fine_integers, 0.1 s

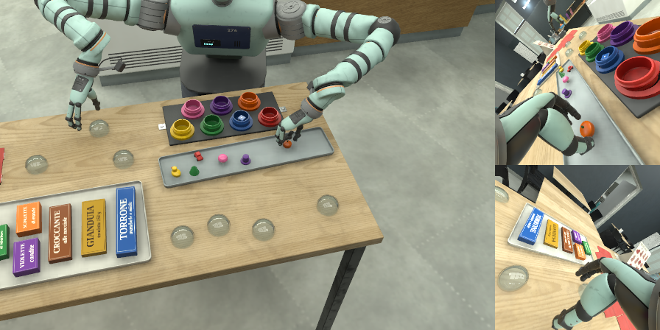R 595 -340 931, 0 0 -100, 90 -43 0, 71, tips 13 -3 105, 18 81 106, 4 81 105. L 561 209 830, 0 0 -100, -42 91 0, 22, tips 12 -15 104, 13 -63 105, 5 -37 63. Base. Camera 1514 69 1822, -65 2 -76, -1 100 3
59465,-33992,93148,-26501,-16818,-39,7133,1300,-284,10470,1800,8131,10575,352,8087,10522,56107,20933,83031,6795,-30651,40,2188,1239,-1539,10393,1288,-6317,10508,550,-3657,6262,0,0,0

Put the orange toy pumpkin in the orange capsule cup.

59462,-33982,93144,-26503,-16820,-33,7131,1305,-279,10472,1798,8147,10572,355,8105,10522,56109,20931,82351,6797,-30667,37,2213,1251,-1520,10394,1209,-6293,10502,470,-3656,6225,-1,-2,0
